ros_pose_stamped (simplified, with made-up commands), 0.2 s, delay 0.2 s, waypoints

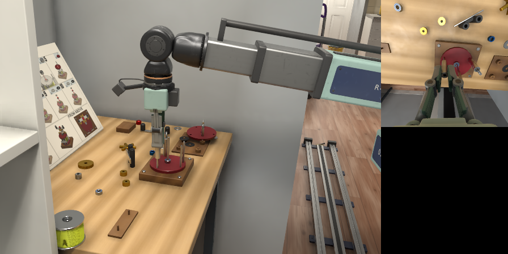R 704 21 103, -1 -1 -100, -1 -100 1, 11. Base. Camera 557 847 466, 8 -93 -36, -99 -10 4
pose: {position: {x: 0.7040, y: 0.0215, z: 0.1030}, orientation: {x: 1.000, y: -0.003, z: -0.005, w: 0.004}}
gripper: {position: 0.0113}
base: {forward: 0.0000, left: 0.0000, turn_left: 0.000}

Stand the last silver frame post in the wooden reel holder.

pose: {position: {x: 0.7031, y: 0.0212, z: 0.0960}, orientation: {x: 1.000, y: 0.000, z: -0.001, w: 0.001}}
gripper: {position: 0.0085}
base: {forward: -0.0001, left: -0.0006, turn_left: 0.000}
